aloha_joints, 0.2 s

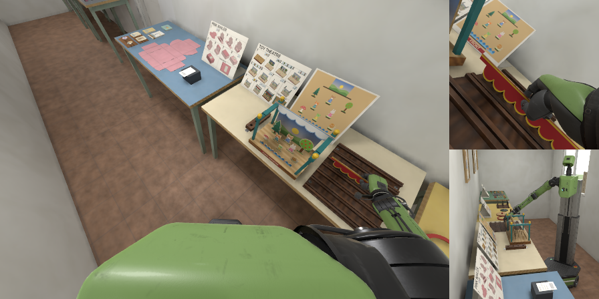R joints -16 53 57 -2 64, 369 -661 869, 25 -21 -94, 82 -48 33, 0, tips 20 59 115, 22 71 127, 4 65 128, -9 33 67. Torso joints 847. Base. Camera 117 1 1586, 51 2 -86, 3 -100 0
[-0.279, 0.924, 1.001, -0.039, 1.113, 0.00, 0.020, 0.059, 0.115, 0.022, 0.071, 0.127, 0.004, 0.065, 0.128, -0.009, 0.033, 0.067, 0.847, 0.000, 0.000, 0.000]

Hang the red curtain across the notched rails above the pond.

[-0.279, 0.934, 1.038, -0.076, 1.121, 0.00, 0.022, 0.075, 0.102, 0.022, 0.061, 0.125, 0.004, 0.056, 0.125, -0.009, 0.034, 0.067, 0.847, 0.000, 0.000, 0.000]
